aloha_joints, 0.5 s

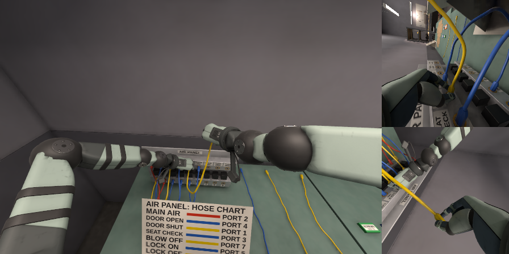R joints 157 25 55 124 35 14 -70, 501 -36 1301, 73 -19 -66, 37 92 14, 2, tips 14 29 104, 14 51 105, 6 38 52, -9 37 47. L joints 113 32 40 101 -2 -3 -118, 561 66 1036, 53 -10 -84, 1 99 -11, 1, tips 13 -31 105, 14 -51 105, 6 -38 53, -9 -36 47. Torso joints 847. Base. Camera 142 9 1597, 81 9 -58, 11 -99 0
[1.969, 0.566, 0.692, 1.761, -0.041, -0.054, -2.067, 0.01, 0.013, -0.031, 0.105, 0.014, -0.051, 0.105, 0.006, -0.038, 0.053, -0.009, -0.036, 0.047, 2.732, 0.428, 0.951, 2.163, 0.604, 0.247, -1.216, 0.03, 0.014, 0.029, 0.104, 0.014, 0.051, 0.105, 0.006, 0.038, 0.052, -0.009, 0.037, 0.047, 0.847, 0.000, 0.000, 0.000]

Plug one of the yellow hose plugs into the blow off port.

[1.981, 0.577, 0.687, 1.796, -0.039, -0.033, -2.072, 0.00, 0.011, -0.051, 0.096, 0.017, -0.028, 0.094, 0.006, -0.038, 0.053, -0.009, -0.036, 0.047, 2.739, 0.429, 0.955, 2.171, 0.609, 0.247, -1.208, 0.00, 0.015, 0.039, 0.101, 0.015, 0.041, 0.102, 0.006, 0.038, 0.053, -0.009, 0.036, 0.047, 0.847, 0.000, 0.000, 0.000]
